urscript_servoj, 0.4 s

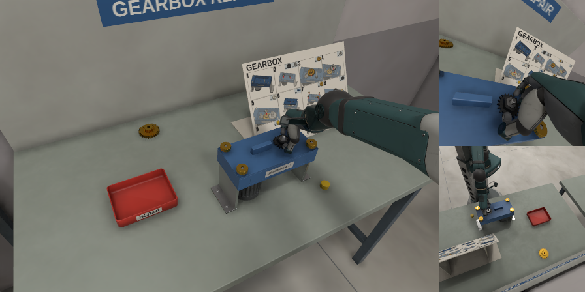R joints 48 18 97 26 19, 481 -434 157, 19 9 -98, 44 -90 0, 28, tips 16 17 107, 16 76 108, 6 44 74. Torso joints 480. Base. Camera 364 178 699, 33 -64 -69, -88 -48 3
servoj([0.8420, 0.3205, 1.6892, 0.4552, 0.3378])
rq_move(182)
set_thumb([0.016, 0.017, 0.107])
set_index([0.016, 0.076, 0.108])
set_middle([0.006, 0.044, 0.074])
set_torso([0.480])
set_base([0.000, 0.000, 0.0000])

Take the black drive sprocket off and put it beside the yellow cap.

servoj([0.8418, 0.3206, 1.6909, 0.4529, 0.3381])
rq_move(201)
set_thumb([0.017, 0.022, 0.107])
set_index([0.017, 0.071, 0.108])
set_middle([0.006, 0.044, 0.073])
